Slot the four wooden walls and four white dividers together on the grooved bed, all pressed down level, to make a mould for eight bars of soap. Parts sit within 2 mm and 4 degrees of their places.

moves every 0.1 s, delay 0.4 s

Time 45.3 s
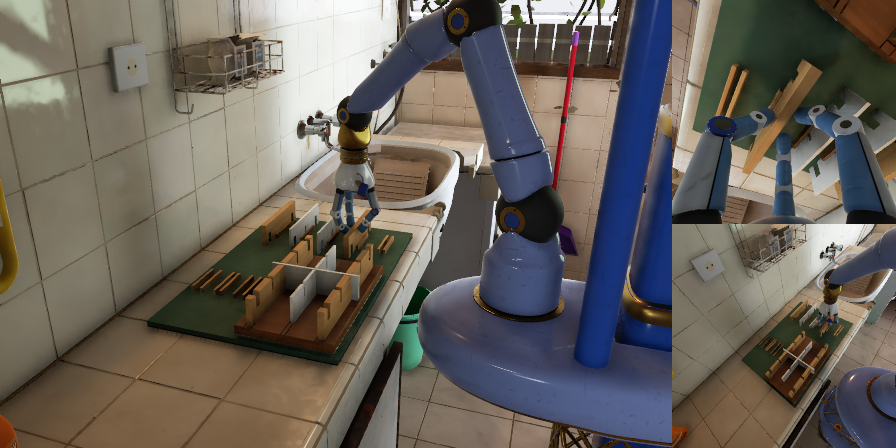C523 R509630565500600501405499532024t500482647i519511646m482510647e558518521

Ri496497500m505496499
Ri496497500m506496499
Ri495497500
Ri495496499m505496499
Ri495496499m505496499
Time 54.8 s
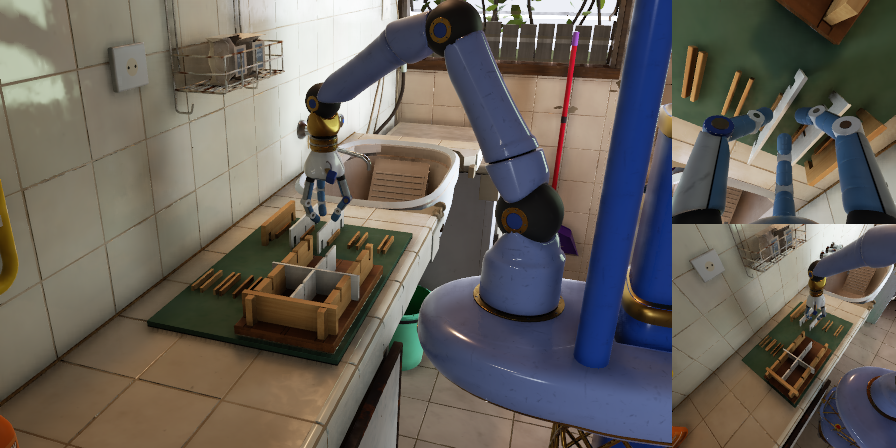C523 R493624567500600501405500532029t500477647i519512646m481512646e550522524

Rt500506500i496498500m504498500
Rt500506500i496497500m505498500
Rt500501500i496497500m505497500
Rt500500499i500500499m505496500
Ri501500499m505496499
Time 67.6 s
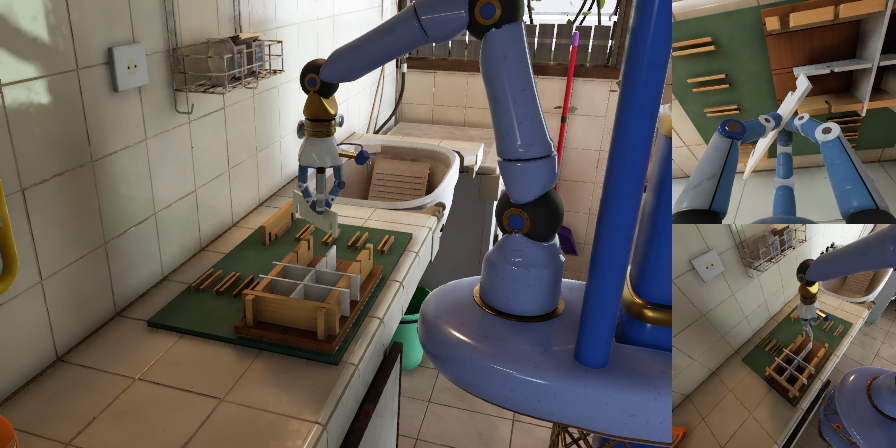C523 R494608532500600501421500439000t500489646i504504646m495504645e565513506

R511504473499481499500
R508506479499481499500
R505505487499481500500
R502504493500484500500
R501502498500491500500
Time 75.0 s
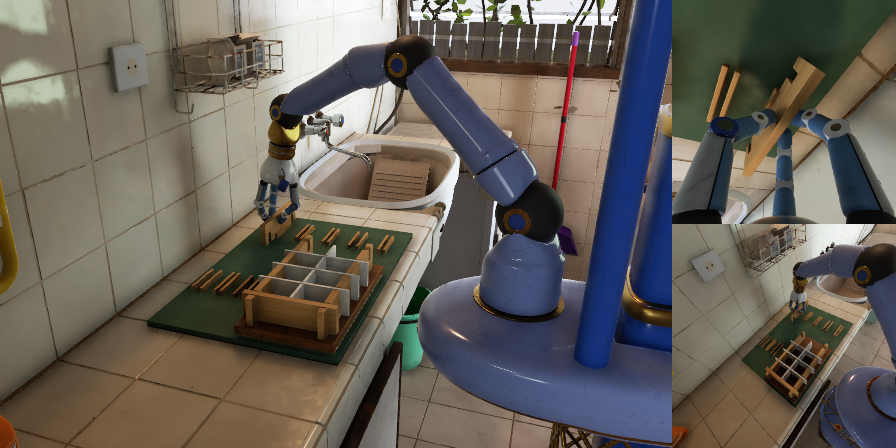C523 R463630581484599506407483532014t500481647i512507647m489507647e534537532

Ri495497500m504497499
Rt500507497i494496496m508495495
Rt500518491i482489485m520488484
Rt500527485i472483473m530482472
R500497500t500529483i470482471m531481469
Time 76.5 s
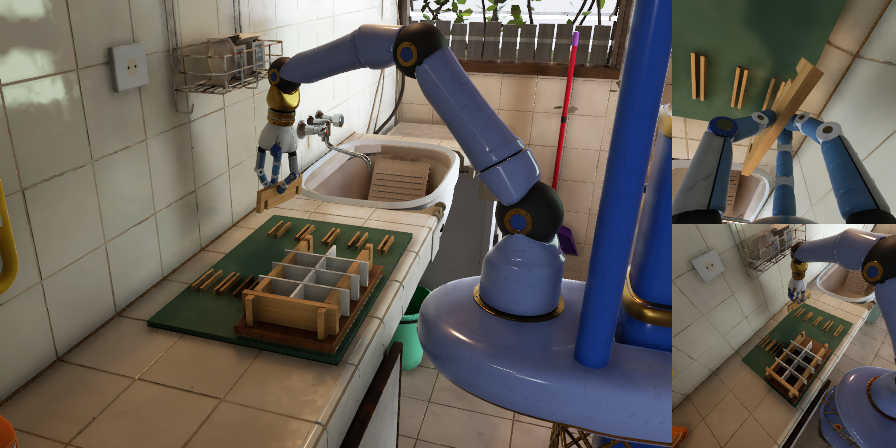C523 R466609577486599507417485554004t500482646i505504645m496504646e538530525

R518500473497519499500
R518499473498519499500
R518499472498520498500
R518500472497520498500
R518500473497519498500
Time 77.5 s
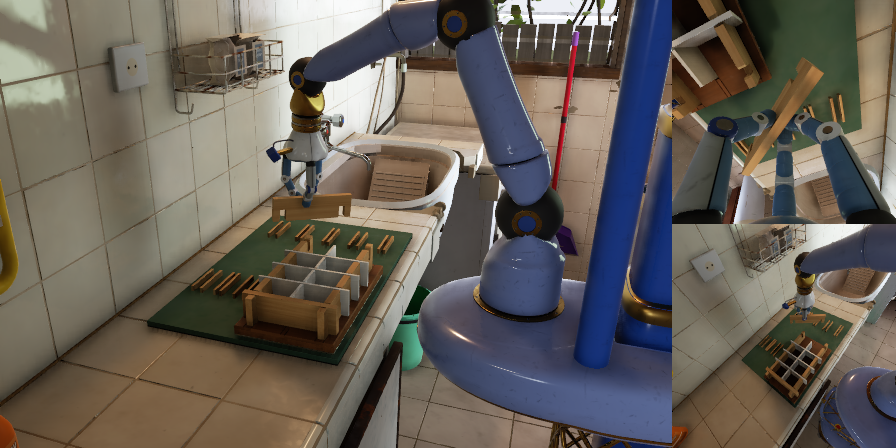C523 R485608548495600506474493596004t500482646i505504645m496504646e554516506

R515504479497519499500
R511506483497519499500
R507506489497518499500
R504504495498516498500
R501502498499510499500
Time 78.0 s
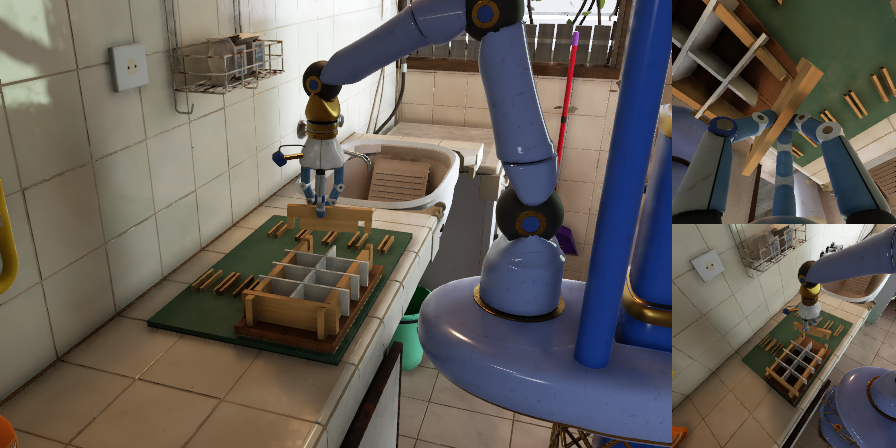C523 R494609535498600503510497599004t500482646i505504645m496504646e563513501

hold
hold
hold
R501501502501500498500
R502502503502500497500
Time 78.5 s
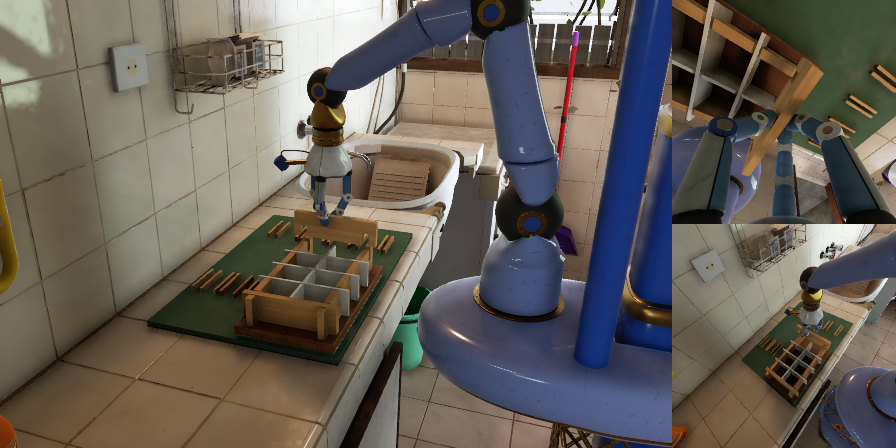C523 R496611531500600500533500595004t500482646i505504645m496504646e563513500

R501503503502500498500
R501504502502500499500
R500507501
R500510500
R500513499
R500514499
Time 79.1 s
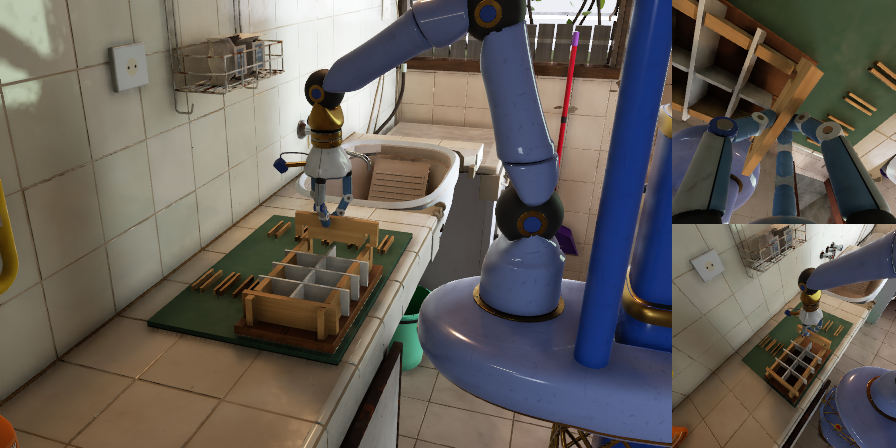C523 R496612533503600503533496594004t500482646i505504645m496504646e561513500

R500514499
R500513499
R500514499
R500515500
R500513501500500499500
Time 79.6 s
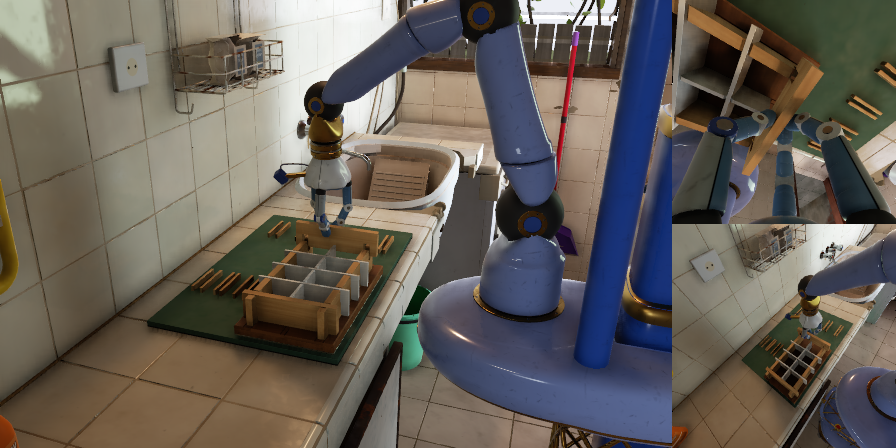C523 R496618532503600504533496594004t500482646i505504645m496504646e558514501

R500510500
R500505500
hold
hold
R500500500t500514493i484490488m517489487
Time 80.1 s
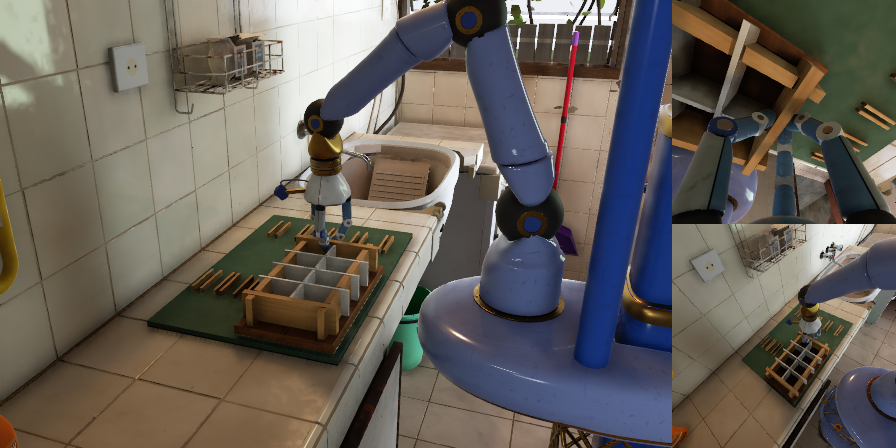C523 R496626532504600503533495594004t500482646i505504645m496504646e554516502

R500499500t500499500i499500500m501500500
R500499500i501500500m499500500
Rt500499500i501501500m499501500
Rt500499499i501500499m499500499
Rt500498499i501501499m498501499
Rt500494500i509505500m492504500
R500494500t500496500i508504500m490505500
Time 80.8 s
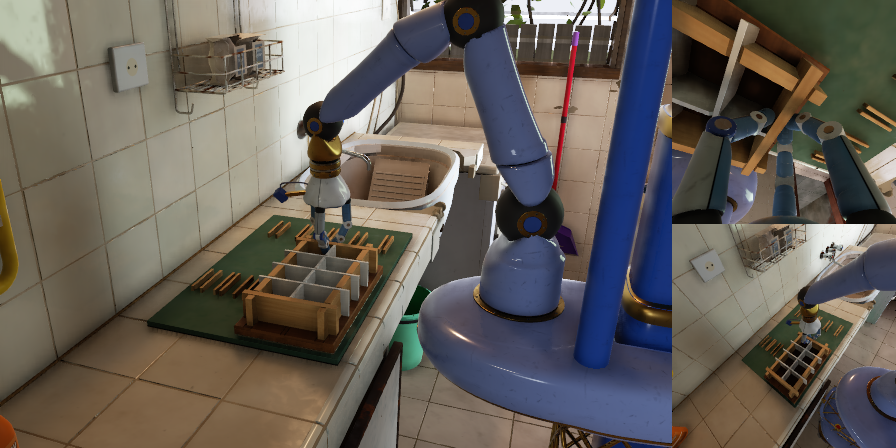C523 R496626532504600503533495594009t500479647i508505646m494505647e554516502

R500484500t500492500i512506501m486507500
R501471498t500488500i514507501m485508500
R504458494t500486500i515508500m485508500
R506450487t500491500i511506500
R510449479t500498500
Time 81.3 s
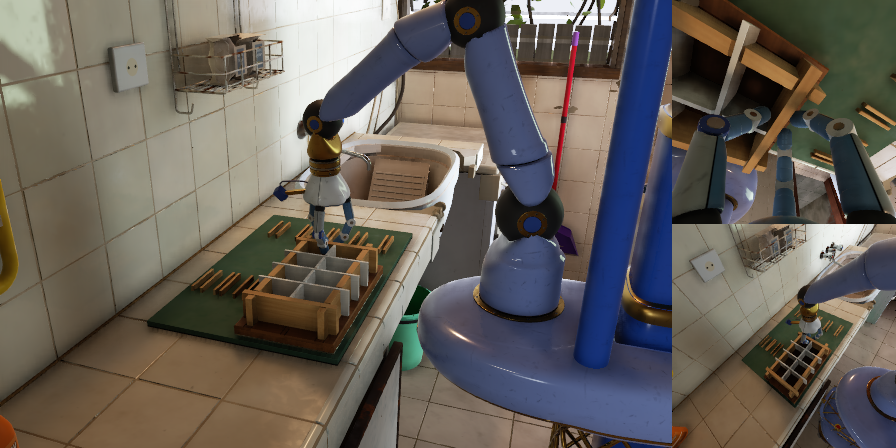C523 R496623532504600504533495594026t500473646i516510646m484510646e556515501

R511456478t500502500
R508469485t500504500
R503483493
R501493497
hold
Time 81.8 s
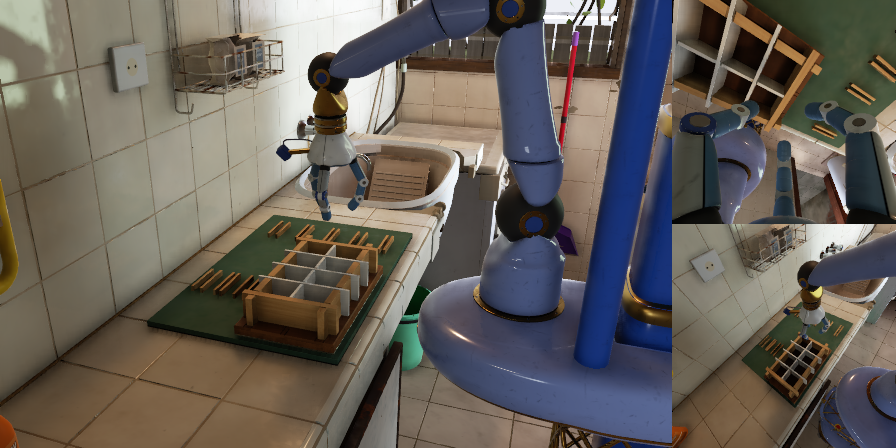C523 R500599525503600504533495594056t500461646i530517646m470518646e572511498

hold
hold
hold
hold
hold
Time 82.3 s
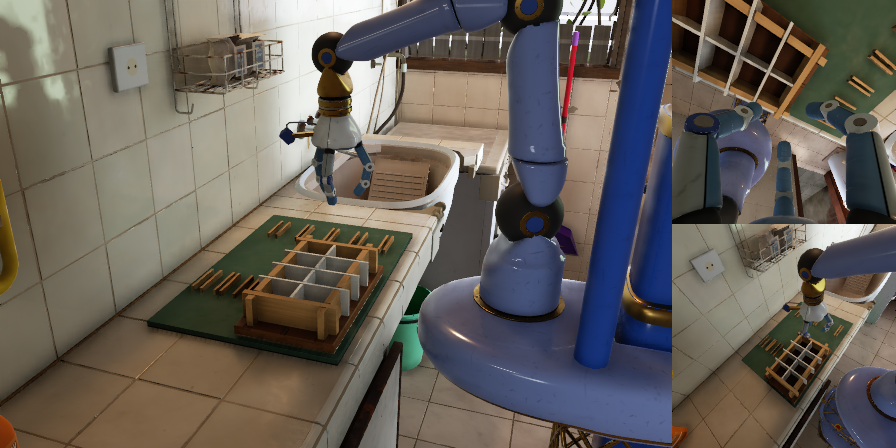C523 R501594523504600503533495594055t500464646i531518646m469518646e574510497

hold
hold
hold
hold
hold
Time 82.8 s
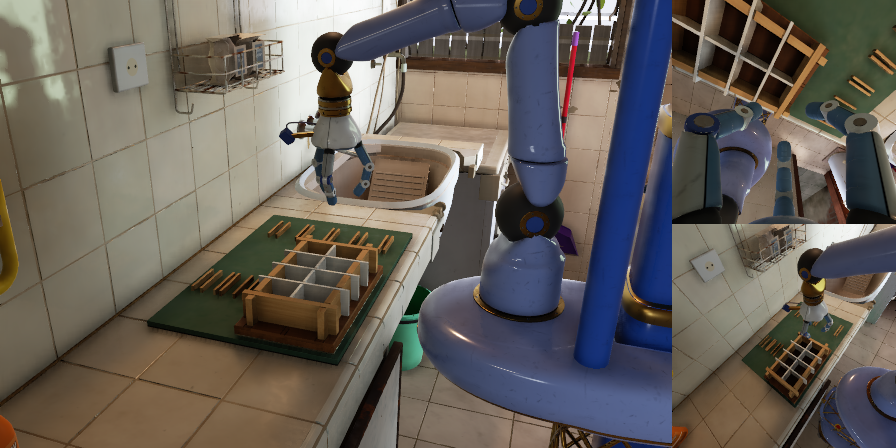C523 R501594523504600503533496594055t500464646i531518646m469518646e574510497

hold
hold
hold
hold
hold
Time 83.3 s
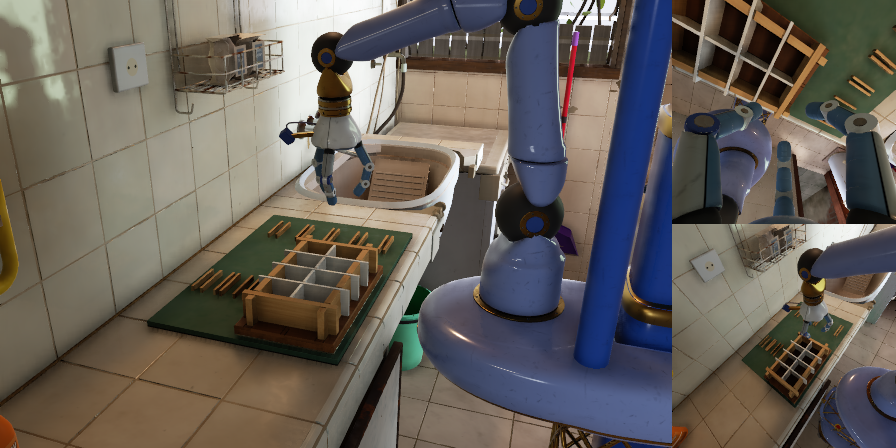C523 R501594523504600503533496594055t500464646i531518646m469518646e574510497

done
